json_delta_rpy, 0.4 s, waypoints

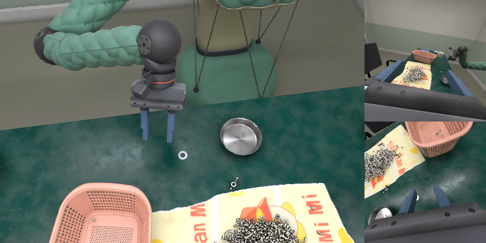R 656 -409 106, 58 -12 -80, -27 -96 -5, 44. L 836 126 302, 13 -99 -7, -99 -12 -8, 110. Camera 976 -417 759, -47 9 -88, 15 99 2

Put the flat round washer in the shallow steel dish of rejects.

{"right": {"position": {"x": 18.8, "y": 57.4, "z": -74.0}, "rotation": {"roll": -0.4, "pitch": 8.8, "yaw": -7.6}}, "left": {"position": {"x": 0.5, "y": 0.0, "z": 0.1}, "rotation": {"roll": 0.0, "pitch": -0.1, "yaw": 0.0}}}
